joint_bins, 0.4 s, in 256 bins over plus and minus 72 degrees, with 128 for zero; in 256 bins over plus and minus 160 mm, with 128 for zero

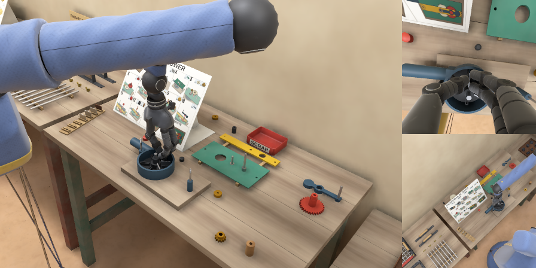R joints 103 37 -123 129 -66 -11 -104, 567 -185 78, 5 -5 -100, 21 -98 6, 0, tips 0 -10 177, 15 11 178, -15 10 178. Torso joints 759. Base. Camera -59 -1086 889, 55 62 -56, 76 -65 4

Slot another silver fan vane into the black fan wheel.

128 128 128 128 128 128 128 0 128 128 128 128 128 128 128 128 128 128 128 128 128
